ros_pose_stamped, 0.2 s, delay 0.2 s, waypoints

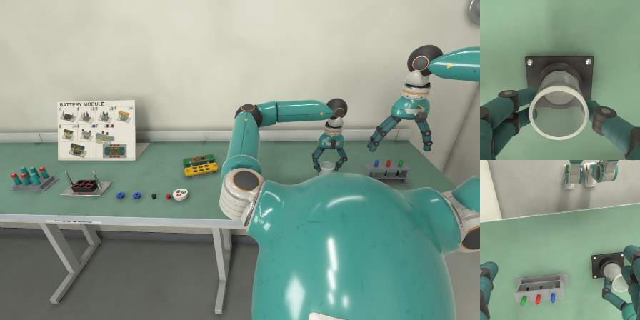R 317 -195 271, 0 0 -100, 0 100 0, 126, tips 0 -75 146, 12 74 147, -12 74 147. L 469 -35 93, 0 0 -100, 0 -100 0, 46, tips 0 32 145, 12 -31 146, -12 -31 147. Camera -411 143 645, 84 16 -51, 15 -99 -5
right_pose: {position: {x: 0.3165, y: -0.1953, z: 0.2711}, orientation: {x: 0.000, y: 1.000, z: 0.001, w: 0.001}}
right_gripper: {position: 0.1261}
right_thumb: {thumb_x: 0.0000, thumb_y: -0.0749, thumb_z: 0.1456}
right_index: {index_x: 0.0115, index_y: 0.0736, index_z: 0.1467}
right_middle: {middle_x: -0.0115, middle_y: 0.0736, middle_z: 0.1467}
left_pose: {position: {x: 0.4685, y: -0.0355, z: 0.0928}, orientation: {x: -1.000, y: 0.000, z: 0.000, w: 0.000}}
left_gripper: {position: 0.0456}
left_thumb: {thumb_x: 0.0000, thumb_y: 0.0316, thumb_z: 0.1453}
left_index: {index_x: 0.0115, index_y: -0.0308, index_z: 0.1464}
left_middle: {middle_x: -0.0115, middle_y: -0.0315, middle_z: 0.1465}

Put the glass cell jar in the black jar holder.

right_pose: {position: {x: 0.3164, y: -0.1953, z: 0.2711}, orientation: {x: 0.000, y: 1.000, z: 0.000, w: 0.001}}
left_pose: {position: {x: 0.4678, y: -0.0352, z: 0.0852}, orientation: {x: -1.000, y: 0.000, z: 0.000, w: 0.000}}
left_gripper: {position: 0.0306}
left_thumb: {thumb_x: 0.0000, thumb_y: 0.0141, thumb_z: 0.1410}
left_index: {index_x: 0.0115, index_y: -0.0172, index_z: 0.1434}
left_middle: {middle_x: -0.0115, middle_y: -0.0169, middle_z: 0.1435}
